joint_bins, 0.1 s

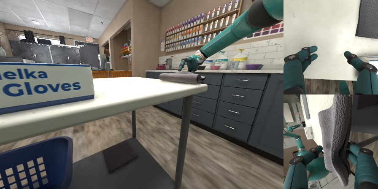R joints 102 97 -102 49 -8 106 -122, 457 -498 886, 0 86 -50, 1 -50 -86, 46, tips 0 -30 145, 12 33 147, -12 33 147. L joints 91 82 -24 116 -89 109 -35, 499 290 972, 30 0 -95, 1 -100 0, 70, tips 0 44 146, 12 -42 147, -12 -43 147. Torso joints 335. Head -34 14. Camera 166 -53 906, 80 -55 -25, -56 -83 0

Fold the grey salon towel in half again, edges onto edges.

129 129 129 128 127 129 129 83 128 128 128 128 128 128 128 128 128 128 128 128 128 128 128 128 141 128 128 128 128 128 128 128 128 128 128 128 128
